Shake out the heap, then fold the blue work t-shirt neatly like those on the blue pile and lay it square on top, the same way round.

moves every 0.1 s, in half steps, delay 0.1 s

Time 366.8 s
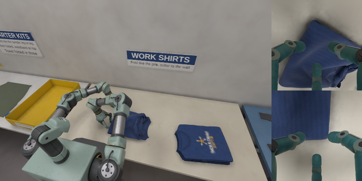C542 R433742416530595492432516428044t500470646i526515647m474515647e474655395 L445742464530595493568484572044t500530646i526485647m474485647e372677424

R510570495 L507570488
R512562496 L509562489
R513552494 L511550490
R512542496 L510540492
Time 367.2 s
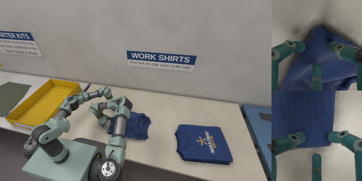C542 R434753416530595492433516428044t500470646i526515647m474515647e474664397 L446753463530595492568485572044t500530646i526485647m474485647e374685424

R508530495 L508530495
R505522496 L506522494
hold
L500506496
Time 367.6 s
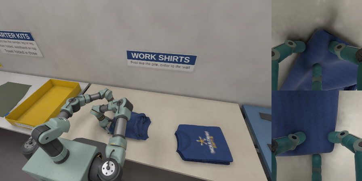C542 R436758416530595493433516428044t500470646i526515647m474515647e475668397 L448758463530595492568485572044t500530646i526485647m474485647e376688423

hold
hold
R501500498499500497500t500503500i496498500m503498500 L500500496499498497500t500496500i497502500m505502499
R503500499498500496500t500504500i495498500m504498500 L499500495499498495500i496502500
R503502499497500493500t500504500i495498500 Lt500496500
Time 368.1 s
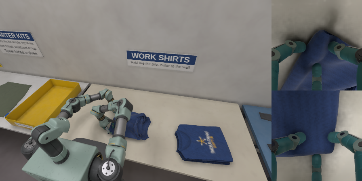C542 R436759416530595492433516428041t500471646i525514647m475515646e475668397 L448759463530595493567484572041t500529646i525486646m475486647e376689423

R500502500498500492500t500504500i495497500m504498500 L499500495498500492500t500496500i497502500m504502500
R500502500498500492500t500504500i495497500m504498500 L499500495498500492500t500496500i497502500m504502500
R500502500498500492500t500504500i495497500m504498500 L499502495498500492500t500495500i497502500m504502500
R502502501498500492500t500504500i495497499m503498500 L499502495498500492500t500495500i497502501m504503500
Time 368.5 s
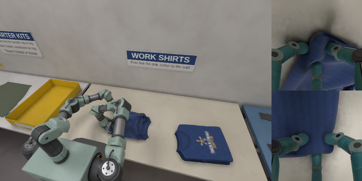C542 R436759416534594491433518428031t500476646i520511647m480512646e472669398 L448759462534594492566482573032t500524647i521488646m479488647e374690423

R503502499498500492500t500505500i495497499m503498500 L499502495498500492500t500495500i497502501m504503500
R503502499500500493500t500505500i495497500m503498501 L500502493498500492500t500495500i497502501m505503500
R501502498500500493500t500505500i495497500m503498501 L500504493498500492500t500494500i496502500m505503500
R502502501498500492500t500506500i495497500m503498501 L501504494498500492500t500494499i495502500m506503499
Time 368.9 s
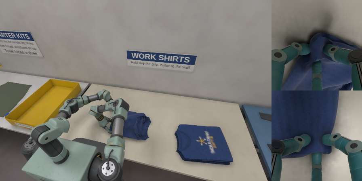C542 R436759416538592490434520428023t500480647i516509647m483510646e469669398 L447759462538592491565480573024t500520647i517490647m482490647e372692423

R502504501498500492500t500506499i493497499m504498500 L501504494t500494499i495502500m506503499
R502504501498500492500t500507499i493497499m504497500 L501504494497500493500t500493499i496502500m507504499
R503504499498498492500t500507499i492497499m504497500 L501506494498500492500i495503500
R503504499498500492500t500502499i497499498m504497500 L500506493498500492500t500499500i499501500m507504499
